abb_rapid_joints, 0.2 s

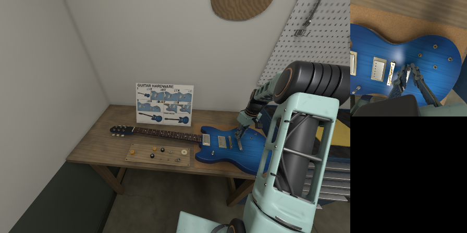R joints 10 42 0 87 0 51 -46, 581 -100 86, 0 0 -100, 58 -81 0, 14. Torso joints 424. Base. Head 15 42. Camera 1 156 687, 72 19 -67, 26 -97 0
MoveAbsJ [10.0,42.3,-0.3,87.1,0.2,50.5,-45.8], vmax, fine, tool0;
g_MoveTo 14.4;
Set_torso [424.0];
Set_base [0.0,0.0,0.0];
Set_head [15.0,42.0];

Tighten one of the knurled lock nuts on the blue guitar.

MoveAbsJ [6.7,42.3,-5.2,87.2,4.5,50.7,-27.9], vmax, fine, tool0;
g_MoveTo 9.8;
Set_base [-0.2,-0.1,0.0];
